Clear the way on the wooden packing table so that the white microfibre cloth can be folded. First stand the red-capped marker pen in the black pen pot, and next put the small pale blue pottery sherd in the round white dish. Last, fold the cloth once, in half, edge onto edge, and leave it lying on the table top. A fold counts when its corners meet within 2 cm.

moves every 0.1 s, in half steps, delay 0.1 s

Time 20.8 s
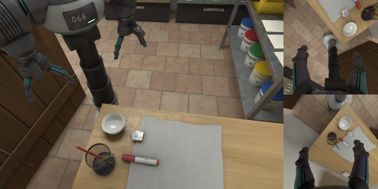C553 R439579317500600500582500557083t500450596i508549597m492549597e401517353 L484586358500600500418500443083t500550596i508451597m492451597e508534408

hold
R500502500 L500502500
R500512500e500512500 L500512500e500512500
R500524500e500526500 L500524500e500526500
R498534500e500536500 L500534500e500536500
R498544500e500540500 L500544502e500540500
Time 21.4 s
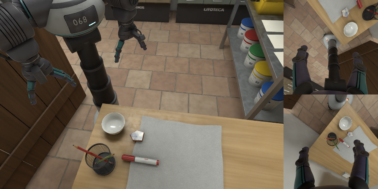C553 R439584317500600500582500557083t500450596i508549597m492549597e401522353 L484591358500600500418500443083t500550596i508451597m492451597e508539407

R500550502e501544498 L499550502e502544500
R500548502e501544498 L500548500e501544498
R500542500e500542500 L500542500e500542500
R500540500e500542500 L500540500e500542500
R500540500e500542500 L500540500e500542500
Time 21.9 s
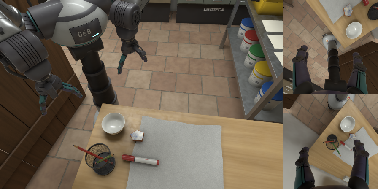C553 R439597317500600500582500557083t500450596i508549597m492549597e401534352 L484604358500600500418500443083t500550596i508451597m492451597e508551407

R500542500e500542500 L500540500e500542500
R498542500e500542500 L498540500e500542500
R498540500e500540500 L498540500e500542500
R500538500e500540500 L500540500e500540500
R500538502e500540500 L500538502e500540500
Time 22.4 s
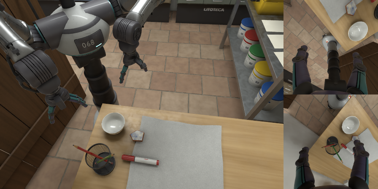C553 R439607317500600500582500557083t500450596i508549597m492549597e401543352 L484614358500600500418500443083t500550596i508451597m492451597e508560407

R500538502e500540500 L500540502e500540500
R500538500e500540500 L500538500e500540500
R500540500e500540500 L500538500e500540500
R500538500e500540500 L500538500e500538500
R500530500e499538502 L500532500e499536502
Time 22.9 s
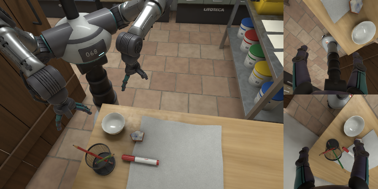C553 R439619317500600500582500557083t500450596i508549597m492549597e401556352 L484626358500600500418500443083t500550596i508451597m492451597e508573407

R500520500e499530504 L500520500e499528502
Re499514502
hold
hold
hold
